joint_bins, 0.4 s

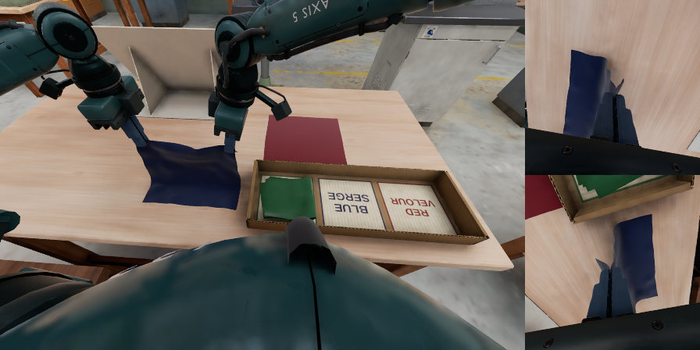R joints 124 -9 -122 82 -41 53 155, 408 141 135, -2 22 -98, -100 -5 0, 2. L joints 76 74 -66 114 93 -100 -45, 392 347 134, 0 -4 -100, 99 10 0, 2. Torso joints 361. Base. Head 10 52. Camera 103 13 442, 61 11 -79, 17 -98 0

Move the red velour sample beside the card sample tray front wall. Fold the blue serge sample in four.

111 123 120 109 124 127 117 8 118 118 122 112 115 140 120 8 128 128 128 128 128 128
